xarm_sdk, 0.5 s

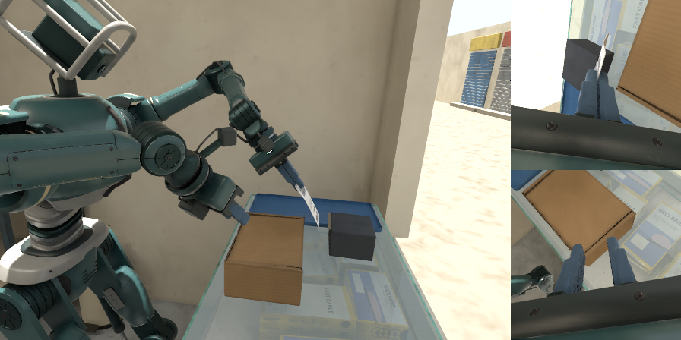R 460 -172 215, 39 60 -70, 85 -53 1, 28. L 567 53 202, 64 -2 -76, -76 2 -65, 0. Base. Camera 569 -691 466, -14 94 -30, 99 15 3
right.set_servo_cartesian([460.2, -172.2, 215.2, 179.1, -45.3, 58.5])
right.set_gripper_position(217)
left.set_servo_cartesian([566.6, 53.4, 202.1, -139.8, -0.1, -91.4])
left.set_gripper_position(4)
base.move(0.0, 0.0, 0.0)

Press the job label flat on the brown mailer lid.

right.set_servo_cartesian([503.6, -153.3, 202.2, 178.8, -42.3, 80.5])
right.set_gripper_position(160)
left.set_servo_cartesian([505.4, -5.0, 181.8, -139.9, -0.2, -90.6])
left.set_gripper_position(40)
base.move(-0.1, 0.0, 0.0)
